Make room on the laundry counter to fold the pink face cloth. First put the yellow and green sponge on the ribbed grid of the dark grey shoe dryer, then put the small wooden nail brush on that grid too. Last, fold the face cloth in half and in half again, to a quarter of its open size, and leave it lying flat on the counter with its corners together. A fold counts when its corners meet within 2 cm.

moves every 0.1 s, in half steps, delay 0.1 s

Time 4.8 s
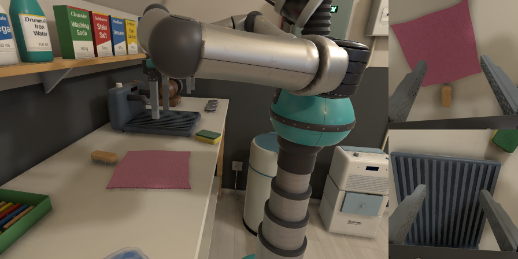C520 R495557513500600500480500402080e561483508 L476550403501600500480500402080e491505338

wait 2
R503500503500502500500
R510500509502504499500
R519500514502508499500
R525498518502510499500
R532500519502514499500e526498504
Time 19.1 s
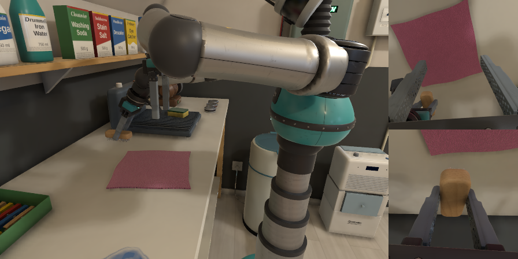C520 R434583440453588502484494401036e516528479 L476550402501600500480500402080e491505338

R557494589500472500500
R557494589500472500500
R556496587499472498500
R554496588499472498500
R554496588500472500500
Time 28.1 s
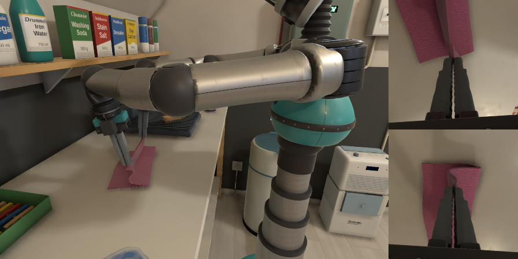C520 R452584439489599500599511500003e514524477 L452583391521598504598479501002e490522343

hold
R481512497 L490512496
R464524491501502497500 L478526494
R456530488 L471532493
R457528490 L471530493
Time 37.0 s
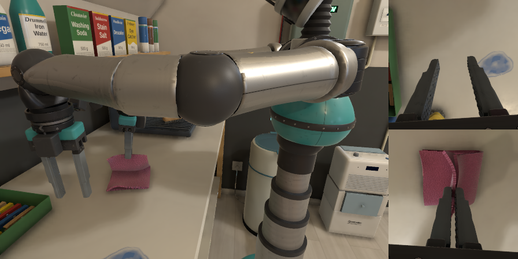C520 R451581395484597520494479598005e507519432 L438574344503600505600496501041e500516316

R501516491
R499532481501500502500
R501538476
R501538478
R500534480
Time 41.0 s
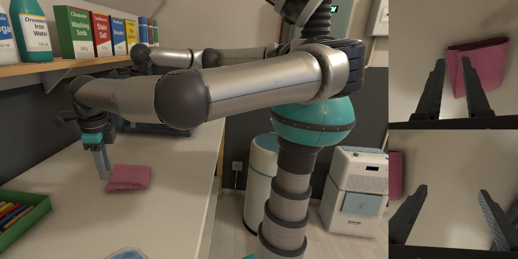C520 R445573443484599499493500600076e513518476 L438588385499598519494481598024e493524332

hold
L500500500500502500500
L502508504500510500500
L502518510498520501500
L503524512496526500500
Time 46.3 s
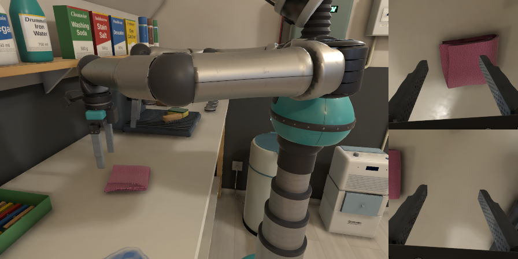C520 R445573443484599499493500600076e513518476 L439577389500600501494499600078e490517343

L500496500
hold
hold
hold
hold
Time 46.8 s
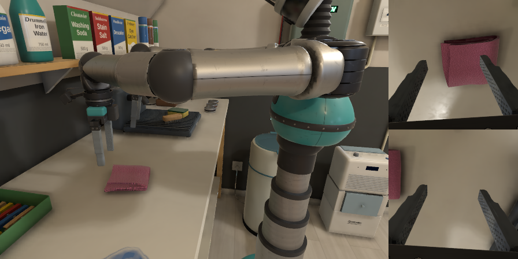C520 R445573443484599499493500600076e513518477 L439577389499600500493500600078e489516343

hold
hold
hold
hold
hold
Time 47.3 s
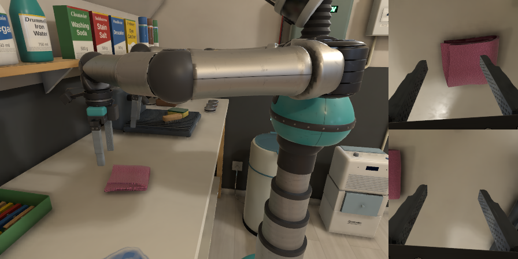C520 R445573443484599499493500600076e513518477 L439577389499600500493500600078e489516343

done
